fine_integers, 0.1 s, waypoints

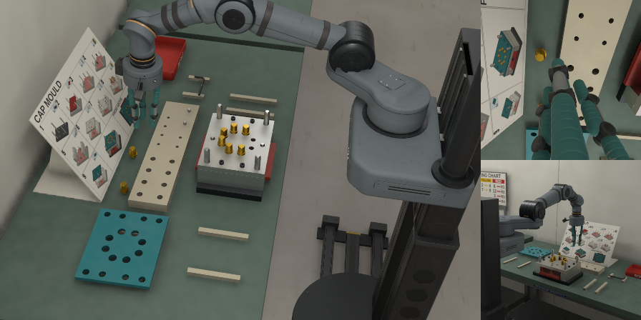R 699 -75 144, 5 -1 -100, -63 -78 -2, 33. Base. Camera 275 1214 1304, 9 -71 -70, -99 -16 4
69914,-7504,14435,-29553,10440,-849,3274,0,0,0

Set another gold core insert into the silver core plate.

72765,-6938,11435,-29513,10448,-1125,3277,0,27,0
